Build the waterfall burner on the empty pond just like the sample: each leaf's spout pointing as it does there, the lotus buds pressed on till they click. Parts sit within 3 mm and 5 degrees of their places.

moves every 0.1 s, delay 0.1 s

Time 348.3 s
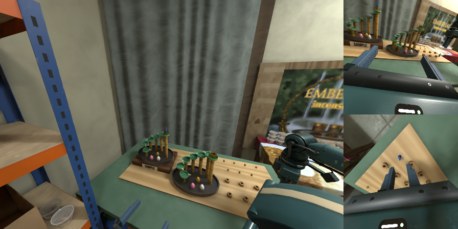C518 R610609337500600501425500433029e618552262 L483604316554493584584499446110e410613209 E462518

R499518499500500500496e500505500
R499513499
R500510500
R499508500
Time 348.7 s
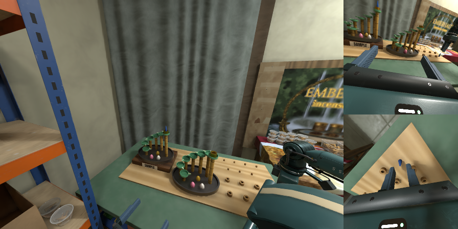C518 R610615337500600501425501434028e618552262 L483602316554493584584499446110e409612210 E462518

R499507501
hold
R500501500
hold
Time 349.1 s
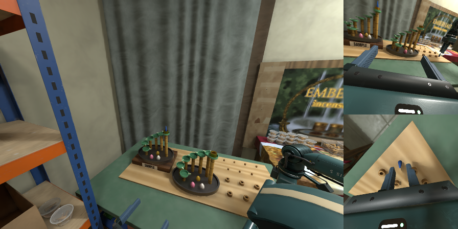C518 R610618337500600501425501434028e618552262 L483602316554493584584499446110e409612210 E462518

hold
R500504500
R500507500500500500503
R500508501
R500508501500500500497
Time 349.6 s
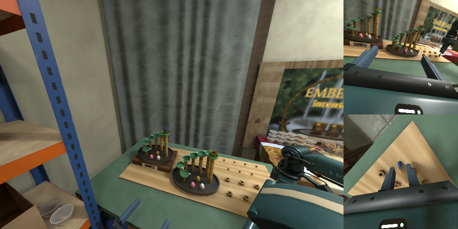C518 R610619337500600501425501434030e618553263 L483602316554493584584499446110e409612210 E462518

R500508500
R501507500
R501506500500500500497
R501505500e499506500
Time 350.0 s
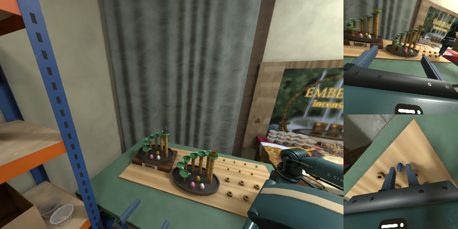C518 R610623337500600501425501434027e618553263 L483602316554493584584499446110e409612210 E462518

R500503500500500500497e499505500
R500502500
hold
hold
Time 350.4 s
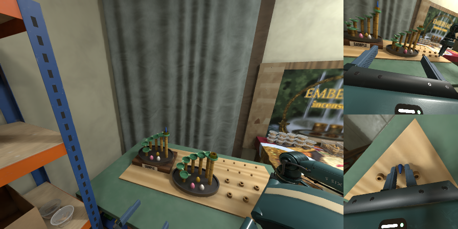C518 R610626337500600501425500434021e618556264 L483604316554493584584499446110e410613209 E462518

R500499500500500500497
R500500500500500500509
R500501500500500500497
hold
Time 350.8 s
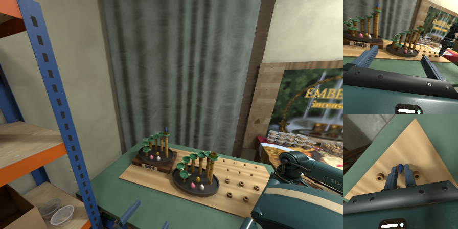C518 R610626337500600501425500434020e618556263 L483603316554493584584499446110e410613209 E462518

hold
R500500500500500500497
hold
R500500500500500500497
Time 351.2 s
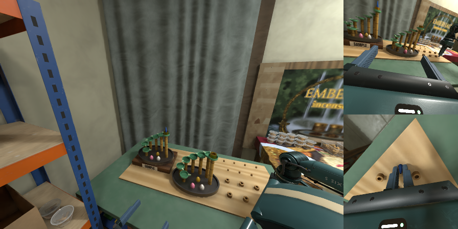C518 R610626337500600501425500434012e618556264 L483603316554493584584499446110e410613209 E462518

hold
R500500500500500500497
hold
R500499500
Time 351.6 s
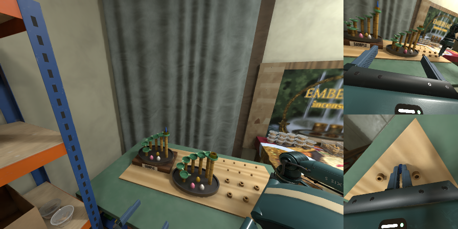C518 R610626337500600501425500434008e618556264 L483603316554493584584499446110e410613209 E462518

R500496500
R500493500
R500491500
R500489500
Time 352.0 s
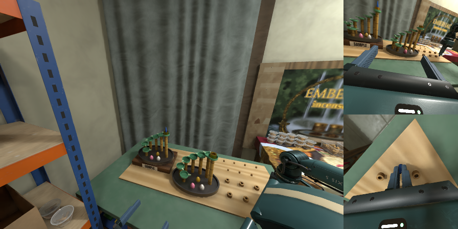C518 R610624337500600500425500434007e618555263 L483603316554493584584499446110e410613209 E462518

R499485500
R498480500
R498476501e500498499
R496474502
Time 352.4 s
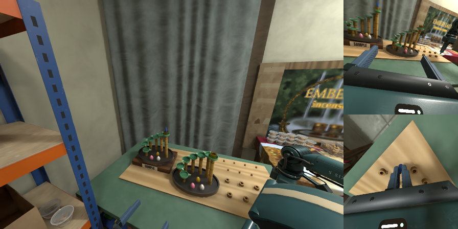C518 R610618337500600501425501434007e618553263 L483603316554493584584499446110e410613209 E462518

R490472505
R485471508
R478470510e501496514
R474469510e500497518
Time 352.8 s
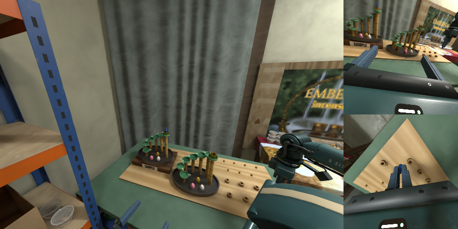C518 R606606339500600501425501434007e619551265 L483604316554493584584499446110e410613209 E462518

R472468510
R471468510e499484521 Le501500499
R470470510e498478520
R470470511e496478523
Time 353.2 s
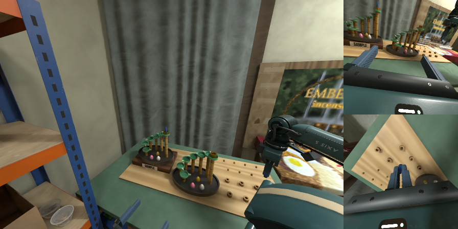C518 R594591344500600501425501434007e618547273 L483603316554493584584499446110e409612209 E462518

R469472511e494480525
R469475512e493482526
R468479513e492487527
R468483513e490490528
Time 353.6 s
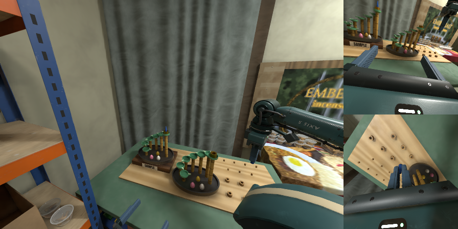C518 R580578349500600501425501434007e616538284 L483603316554493584584499446110e410612209 E462518

R466488514e488496531
R464491516e486504536
R463495515
R463497513
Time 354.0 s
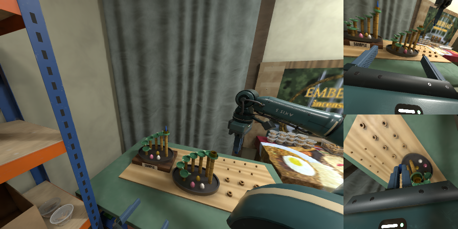C518 R565571355500600500425500434007e611535298 L483602316554493584584499446110e409612209 E462518

R465498512
R469499511
R478504508
R487509504
